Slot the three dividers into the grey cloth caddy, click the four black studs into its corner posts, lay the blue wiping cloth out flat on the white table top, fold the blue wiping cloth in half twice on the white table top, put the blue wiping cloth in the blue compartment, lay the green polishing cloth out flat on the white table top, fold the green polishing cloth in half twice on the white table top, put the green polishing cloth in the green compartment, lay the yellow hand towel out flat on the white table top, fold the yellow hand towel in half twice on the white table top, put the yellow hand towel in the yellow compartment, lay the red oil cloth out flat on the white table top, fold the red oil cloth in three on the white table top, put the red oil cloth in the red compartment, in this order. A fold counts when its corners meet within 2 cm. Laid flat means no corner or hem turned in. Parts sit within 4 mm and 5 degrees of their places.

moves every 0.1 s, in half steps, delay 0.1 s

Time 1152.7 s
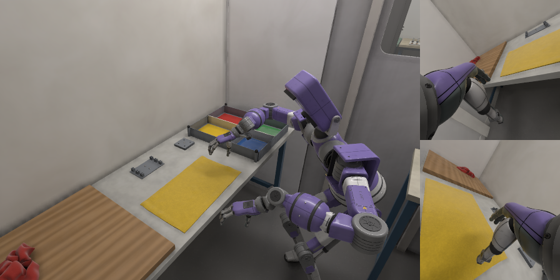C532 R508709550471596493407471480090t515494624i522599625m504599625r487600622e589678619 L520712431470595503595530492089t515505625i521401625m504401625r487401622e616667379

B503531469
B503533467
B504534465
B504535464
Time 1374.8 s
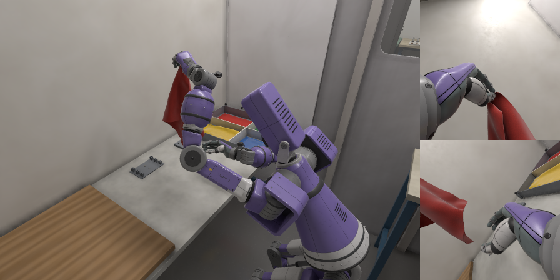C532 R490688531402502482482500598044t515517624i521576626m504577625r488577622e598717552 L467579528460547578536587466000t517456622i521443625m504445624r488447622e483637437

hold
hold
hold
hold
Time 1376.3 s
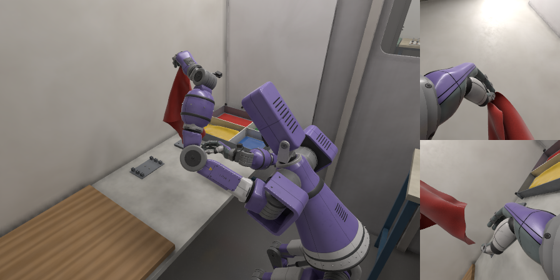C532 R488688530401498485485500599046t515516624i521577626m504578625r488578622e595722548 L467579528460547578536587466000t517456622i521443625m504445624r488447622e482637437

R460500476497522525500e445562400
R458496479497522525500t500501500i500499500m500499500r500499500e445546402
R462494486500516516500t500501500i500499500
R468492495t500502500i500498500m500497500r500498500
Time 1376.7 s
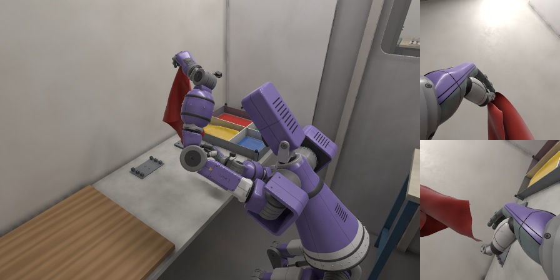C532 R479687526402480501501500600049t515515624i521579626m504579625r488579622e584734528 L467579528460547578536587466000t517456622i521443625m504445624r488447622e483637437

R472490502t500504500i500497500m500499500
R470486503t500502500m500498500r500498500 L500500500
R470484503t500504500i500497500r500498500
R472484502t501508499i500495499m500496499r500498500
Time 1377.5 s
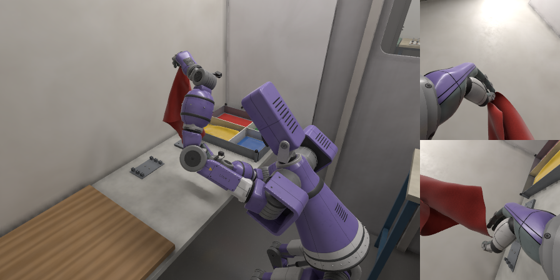C532 R467682526403478503504500600038t515521624i521573626m504574625r488576622e572731523 L467579528460547578536587466000t517456622i521443625m504445624r488447622e482637437

hold
hold
hold
hold
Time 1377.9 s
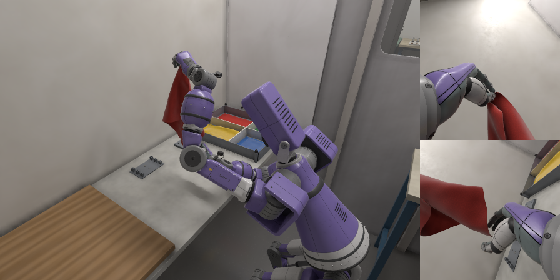C532 R467681526403478503504500600039t515520624i521574625m504574625r488576622e571730523 L467579528460547578536587466000t517456622i521443625m504445624r488447622e482637437

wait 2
Rt500502500i500499500m500499500r500498500
Rr500495500
Rt500508499i500496500m500498500
Rt500502500i500497500m500497500
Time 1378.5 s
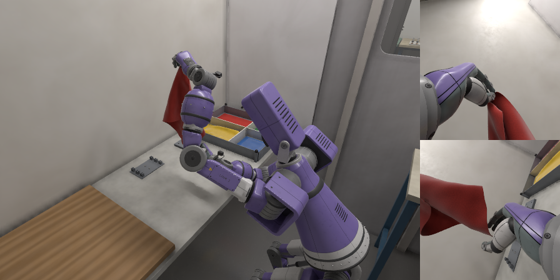C532 R467681526403478503504500600037t515521624i521573625m504573625r488572622e571730523 L467579528460547578536587466000t517456622i521443625m504445624r488447622e482637437

Rt500506499i500497500m500498500
Rt500498500i500499500
Rt500502500i500498500r500496500
Rt500498501i500499500m500499500r500498500
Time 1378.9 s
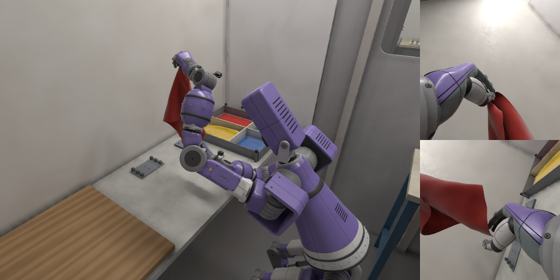C532 R467681526403478503504500600030t515525624i521570625m504571625r488570622e571730523 L467579528460547578536587466000t517456622i521443625m504445624r488447622e482637437

Rm499500500r500497500
Rt501507498i500496499m500497499
Rt500503500i500497500m500497500
Rt500504499i500498500m500499500
Rt499497501i500501501
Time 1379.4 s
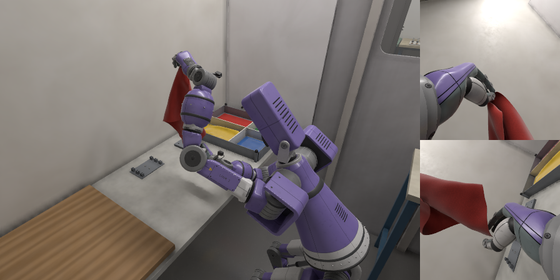C532 R467681526403478503504500600024t516529623i521566625m504569625r488567622e571730523 L467579528460547578536587466000t517456622i521443625m504445624r488447622e482637437

Rt500501500i500499500m500500501
Rt500507499i500496499m500497500r500496500
Rt500502500i500496500
Rt500502501m500495500
Rt500499500i500501500m500499500
Rt501509498i500496499m500497499
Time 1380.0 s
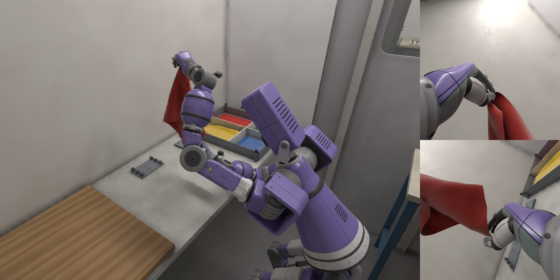C532 R467681526403478503504500600018t515531624i521563625m504566625r488563622e571730523 L467579528460547578536587466000t517456622i521443625m504445624r488447622e482637437

Rt500499500i500500501m500499500
Rt500505499i500496500m500498500
Rt501509497i500494498m500496499r500495500
Rt500498501i500498500m500499500r500498500
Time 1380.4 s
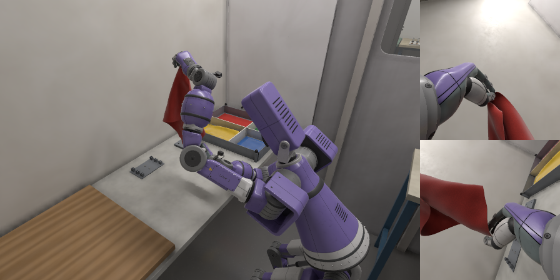C532 R467681526403478503504500600014t515534623i521562626m504563625r488563622e571730523 L467579528460547578536587466000t517456622i521443625m504445624r488447622e482637437

Ri500501501r500496500
Rt500499501i500499500m500500501r500497500
Rt501512496i500492497m500496499r500496500
Rt499500500i500499500m500499500r499500500
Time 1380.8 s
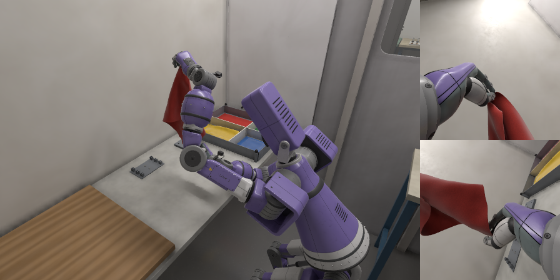C532 R467681526403478503504500600012t515534624i521559625m504562625r488559622e571730523 L467579528460547578536587466000t517456622i521443625m504445624r488447622e482637437

Rt499497501r499500500
Rt500503500i500499500m500499500r500498500
Rt501513496i499493498m500496499
Rt500498501i500500501m500500501
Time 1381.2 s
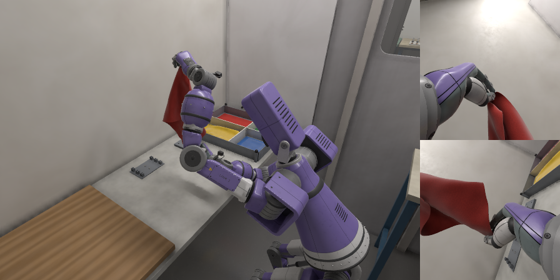C532 R467681526403478503504500600007t515537623i521557625m504560625r487557622e571730523 L467579528460547578536587466000t517456622i521443625m504445624r488447622e482637437

Rt499499502i500498501m500497501r500494500
Rt500494502i500502501m500496501
Ri500502500m500495500r500494500
Rt500497500m500494500r500496499
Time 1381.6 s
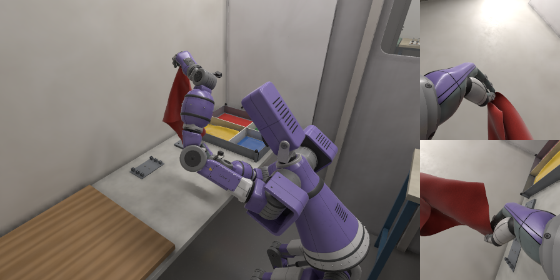C532 R467681526403478503504500600002t515539624i521555626m504557626r487551622e571730523 L467579528460547578536587466000t517456622i521443625m504445624r488447622e482637437

Rm500494500
Rm500494500
Rt500503499i500498499m500499499r500501500
Rt501511497i500493498m500498498
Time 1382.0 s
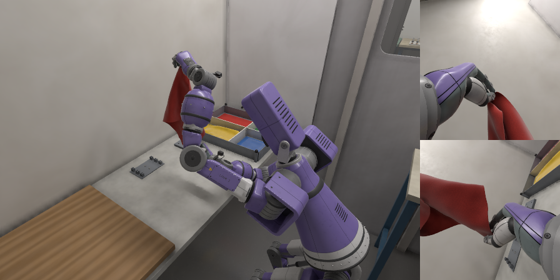C532 R467681526403478503504500600003t515536624i521558626m504549626r487548621e571730523 L467579528460547578536587466000t517456622i521443625m504445624r488447622e482637437

Rt502518494i500489497m501497498
Rt502519493i499490496m501495497
Ri499491496r500499500
Ri499491496
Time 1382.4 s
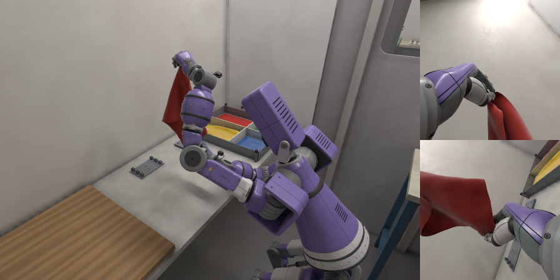C532 R467681526403478503504500600000t516541623i521554625m504549625r487549621e571730523 L467579528460547578536587466000t517456622i521443625m504445624r488447622e482637437

hold
hold
hold
hold
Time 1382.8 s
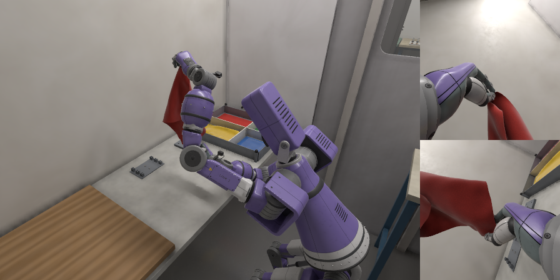C532 R467681526403478503504500600000t516542623i521554625m505549624r487548621e571730523 L467579528460547578536587466000t517456622i521443625m504445624r488447622e482637437

hold
hold
hold
hold
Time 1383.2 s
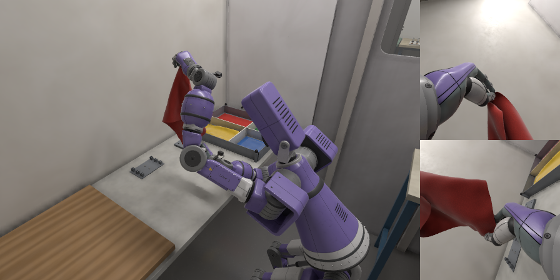C532 R467681526403478503504500600000t516542623i521554625m505549624r487548621e571730523 L467579528460547578536587466000t517456622i521443625m504445624r488447622e482637437

hold
hold
hold
hold
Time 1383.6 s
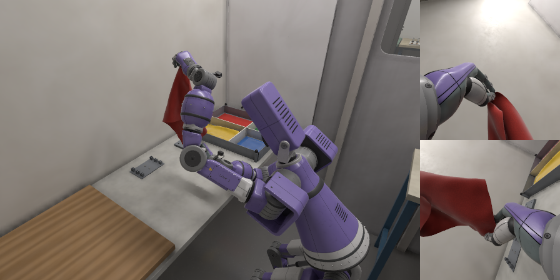C532 R467681526403478503504500600000t516542623i521554625m505549624r487548621e571730523 L467579528460547578536587466000t517456622i521443625m504445624r488447622e482637437

hold
hold
R511494512504498499500 L492502490502500498500
R522488524509498496500 L483504477503500493500e491504479
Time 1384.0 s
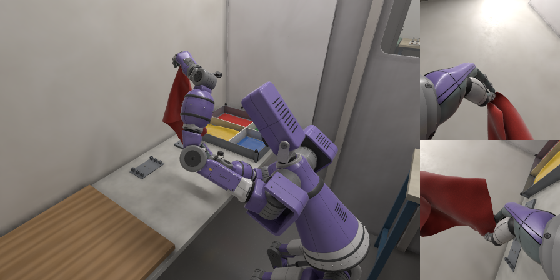C532 R467681526403478503503499600000t516542623i521554625m505549624r487548621e571730523 L467579528460547578536587466000t517456622i521443625m504445624r488447622e482637437

R532482534515496495500e534488552 L474504465506498488500
R540476540519494492500 L466502456509498484500
R543474544519494492500 L461506453508498482500
R542472542519494492500e552470566 L461512453507498484500
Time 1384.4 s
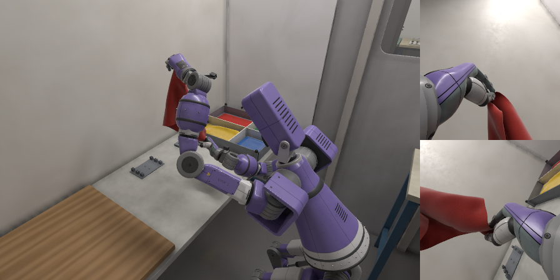C532 R475677534402483498500488599000t516542623i521554625m505549624r487548621e579728533 L461580520464547580545584471000t517456622i521443625m504445624r488447622e480639432

R540464540521494491500 L461518455509498484500
R541458538521494491500 L464522457509498484500
R541456538521494491500 L464526459509498484500
R541458536520494489500e556444559 L466528458509498484500
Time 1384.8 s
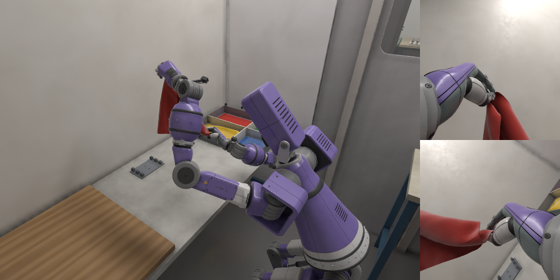C532 R483670542401490491494473596000t516542623i521554625m505549624r487548621e589721547 L453584510468546583555580477000t517456622i521443625m504445624r488447622e477644425

R538454534523494491500 L467534460508498482500
R534454533521494491500m500495498 L469538464508498482500
R532450534520494489500 L472540467509498484500e491534461
R532446532520494489500 L475542471509498484500
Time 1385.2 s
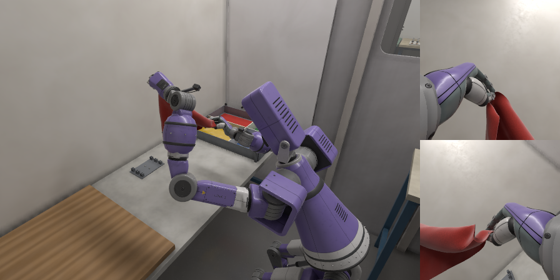C532 R491660550401499486487459590000t516542623i521554625m504549625r487548621e601709558 L446591502473544586566573483000t517456622i521443625m504445624r488447622e474652418

R529444528523492491500e551424534 L479544472508498482500
R524440525523492491500 L482548473508498482500
R521438522522494489500 L484554475508498482500
R518438518522494489500 L485558477508498482500
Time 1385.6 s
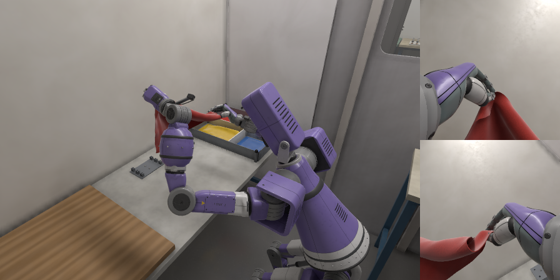C532 R497648556402509481479446582000t516542623i521554625m504549625r487548621e612693566 L442601496477541588575565489000t517456622i521443625m504445624r488447622e472660410

R516436515523492491500 L490560482508498482500
R513434513523492491500e522432507 L495562489510498481500
R512434510522494489500 L498566492510498481500
R509438504522494489500 L498564492508498482500
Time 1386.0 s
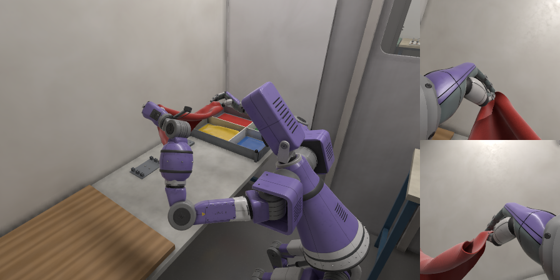C532 R501634559404520479471435570000t516542623i521554625m504549625r487548621e617678569 L440615492481537591584554495000t517456622i521443625m504445624r488447622e473671404

R506438501523494491500 L499568496508498482500
R506440499523494491500 L500568500508498482500
R501444494522492489500 L505566505508498482500
R495446489522494489500 L508564510508498482500e510538488
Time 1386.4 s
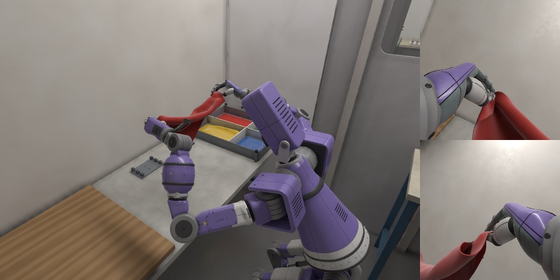C532 R502621559407531478462427556000t516542623i521554625m504549625r487548621e618667569 L440629492484533593591542500000t517456622i521443625m504445624r488447622e474681399

R491446486523494491500 L513564511508498482500
R488448484521494491500 L515560511509498484500
R485448481521494491500e470452494 L520562516508498482500
R483456477522494489500 L525558519508498482500
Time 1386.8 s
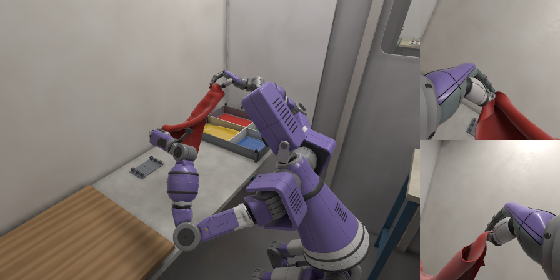C532 R500610555411541480454422542000t516542623i521554625m504549625r487548621e612657569 L444643494487529595595530504000t517456622i521443625m504445624r488447622e477690397

R483456477522494489500 L527560521509498484500
R480458476521494491500 L525562521509498484500e518544506
R475460473521494491500 L528560524508498482500
R473466469523494491500 L530554526508498482500
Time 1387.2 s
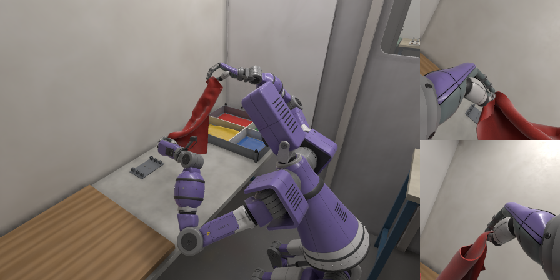C532 R496601550416551483446420527000t515543623i521554625m504549625r487548621e605647567 L449656499489524596598517508000t517456622i521443625m504445624r488447622e480699399

R472470465523494491500 L533552529510498481500
R474472467521494491500 L533546529509498484500
R478476474517496492500 L526536525507498486500e513530524
R483482481511496495500 L518528518504498491500
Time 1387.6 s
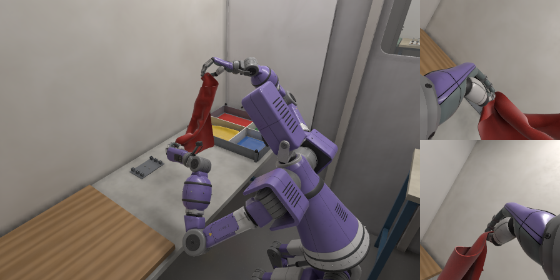C532 R490595543420559488440421511000t515543623i521554625m504549625r487548621e595639563 L456666505490519598599503510000t517456622i521443625m504445624r488447622e484709405

R492490490506498499500 L510516510503500495500
hold
hold
hold
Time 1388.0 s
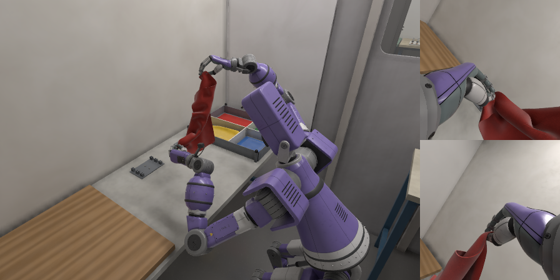C532 R488593541421561489438422507000t515543623i521554625m504549625r487548621e591636561 L458669507490517598599500510000t517456622i521443625m504445624r488447622e486712407

hold
hold
hold
hold
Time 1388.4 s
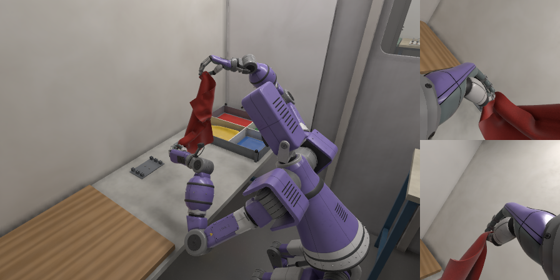C532 R488593541421561489438422507000t515543623i521554625m504549625r487548621e591636561 L458669507490517598599500510000t517456622i521443625m504445624r488447622e486712407

hold
hold
hold
hold
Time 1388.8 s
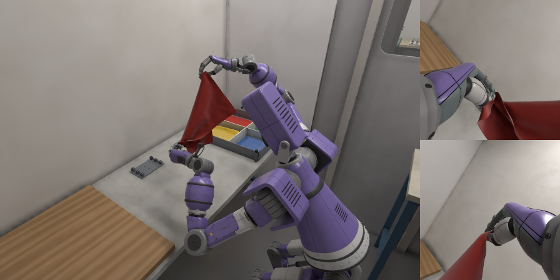C532 R488593541421561489438422507000t515543623i521554625m504549625r487548621e591636561 L458669507490517598599500510000t517456622i521443625m504445624r488447622e486712407

Lt500491496i499507497m500501500r500498500
Lt499504500i499497499m500493501r500490501
Lt498519502i500486500m500485501r500483500
Lt498524503i500483501m500485501r500481500
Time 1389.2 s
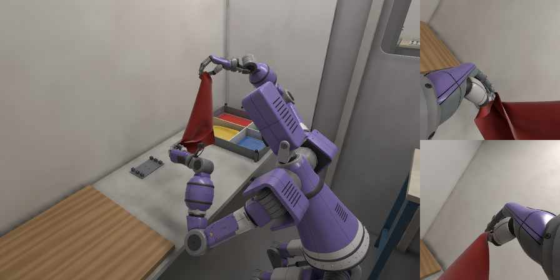C532 R488593541421561489438422507000t515543623i521554625m504549625r487548621e591636561 L458669507490517598599500510001t516457622i521442624m504441624r487441622e486712407

Lt499521502m500487501
Lt500510501
Lm500497500
hold
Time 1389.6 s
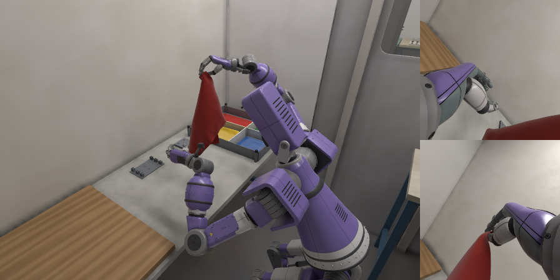C532 R488593541421561489438422507000t515543623i521554625m504549625r487548621e591636561 L458669507490517598599500510040t515480624i521426626m504426625r487425622e486712407

hold
hold
hold
hold
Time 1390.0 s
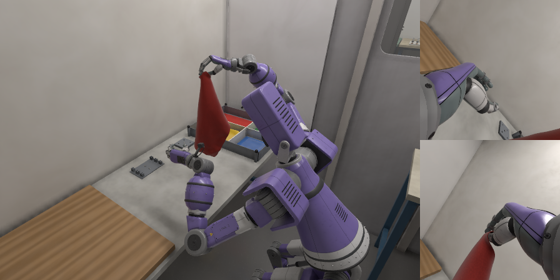C532 R488593541421561489438422507000t515543623i521554625m504549625r487548621e591636561 L458669507490517598599500510040t515481625i521426626m504426625r487425622e486712407

L498496492
L497492484502502500500
L496490474502504502500
L497488468504504501500
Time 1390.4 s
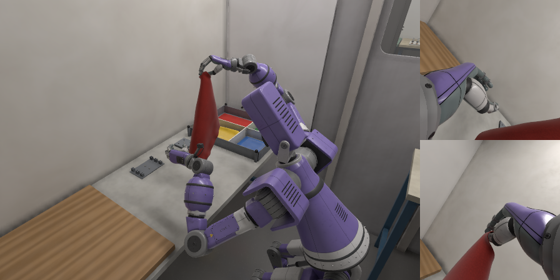C532 R488593541421561489438422507000t515543623i521554625m504549625r487548621e591636561 L458668505491516598600500509040t515481625i521426626m504426625r487425622e486712405

L495486466504504499500
L495486466504504499500
L496490472504504501500
L498492480e502490473
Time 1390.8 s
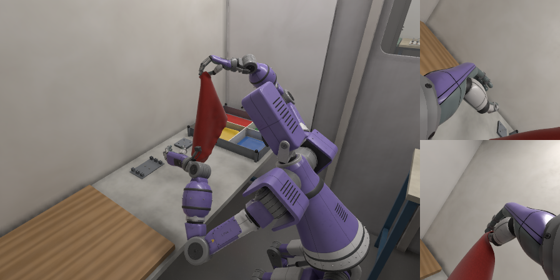C532 R488593541421561489438421507000t515543623i521554625m504549625r487548621e591636561 L457665497494513599600500506040t515481625i521426626m504426625r487425622e486710397

hold
L500498498
hold
hold
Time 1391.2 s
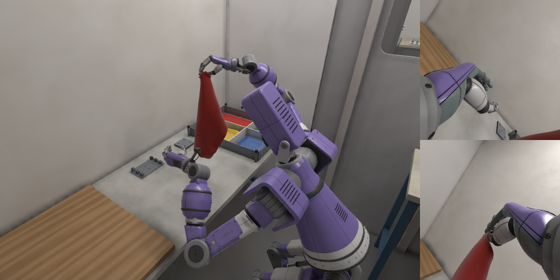C532 R488593541421561489438422507000t515543623i521554625m504549625r487548621e591636561 L457664496495512599600500505040t515481625i521426626m504426625r487425622e487709393

hold
hold
hold
hold
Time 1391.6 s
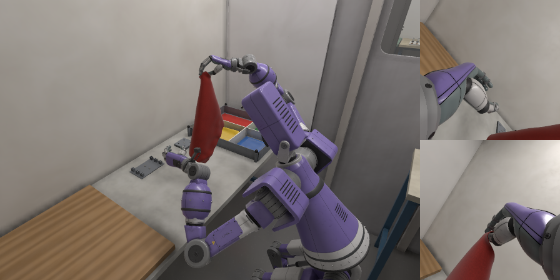C532 R488593541421561489438422507000t515543623i521554625m504549625r487548621e591636561 L457664496495512599600500505040t515481625i521426626m504426625r487425622e487709393

hold
hold
hold
hold
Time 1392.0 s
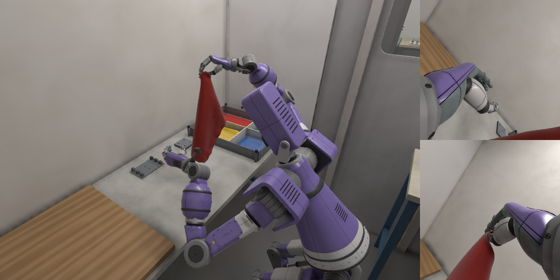C532 R488593541421561489438422507000t515543623i521554625m504549625r487548621e591636561 L457664496495512599600500505040t515481625i521426626m504426625r487425622e487709393

hold
hold
hold
hold
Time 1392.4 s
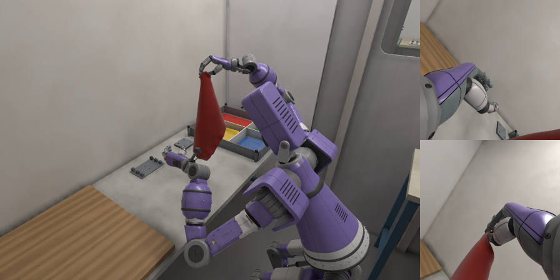C532 R488593541421561489438422507000t515543623i521554625m504549625r487548621e591636561 L457664496495512599600500505040t515481625i521426626m504426625r487425622e487709393

hold
hold
hold
hold
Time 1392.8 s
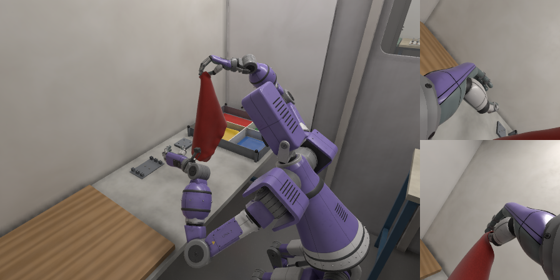C532 R488593541421561489438422507000t515543623i521554625m504549625r487548621e591636561 L457664496495512599600500505040t515481625i521426626m504426625r487425622e487709393

hold
hold
hold
hold
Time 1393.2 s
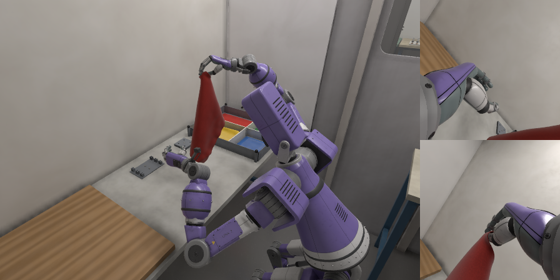C532 R488593541421561489438422507000t515543623i521554625m504549625r487548621e591636561 L457664496495512599600500505040t515481625i521426626m504426625r487425622e487709393

hold
hold
hold
hold
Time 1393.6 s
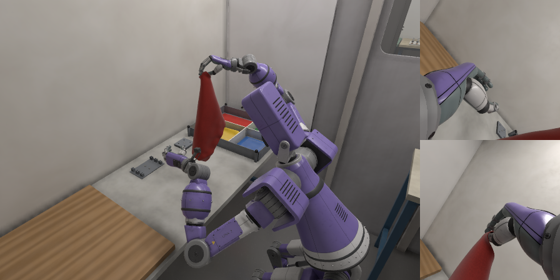C532 R488593541421561489438422507000t515543623i521554625m504549625r487548621e591636561 L457664496495512599600500505040t515481625i521426626m504426625r487425622e487709393

hold
hold
hold
hold
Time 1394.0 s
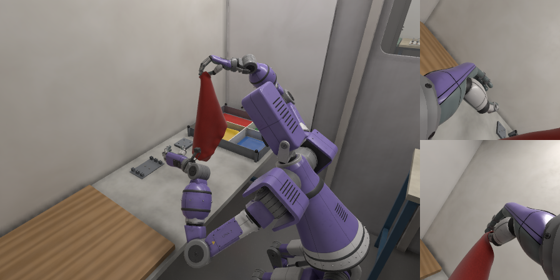C532 R488593541421561489438422507000t515543623i521554625m504549625r487548621e591636561 L457664496495512599600500505040t515481625i521426626m504426625r487425622e487709393

hold
hold
hold
hold
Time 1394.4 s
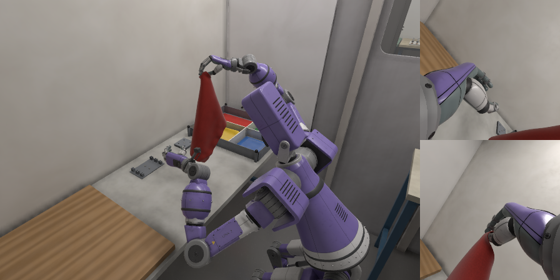C532 R488593541421561489438422507000t515543623i521554625m504549625r487548621e591636561 L457664496495512599600500505040t515481625i521426626m504426625r487425622e487709393

hold
hold
hold
hold
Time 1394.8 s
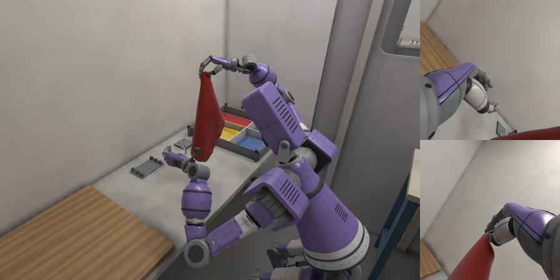C532 R488593541421561489438422507000t515543623i521554625m504549625r487548621e591636561 L457664496495512599600500505040t515481625i521426626m504426625r487425622e487709393

hold
hold
hold
hold
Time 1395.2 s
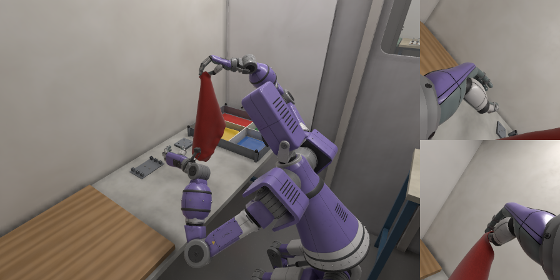C532 R488593541421561489438422507000t515543623i521554625m504549625r487548621e591636561 L457664496495512599600500505040t515481625i521426626m504426625r487425622e487709393

hold
hold
hold
hold
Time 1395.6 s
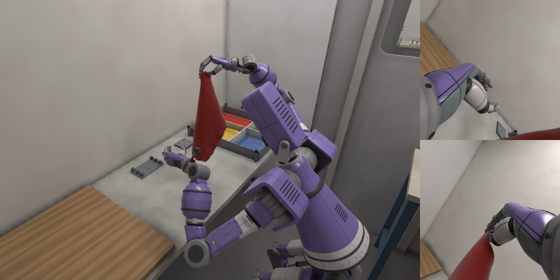C532 R488593541421561489438422507000t515543623i521554625m504549625r487548621e591636561 L457664496495512599600500505040t515481625i521426626m504426625r487425622e487709393

hold
hold
hold
hold
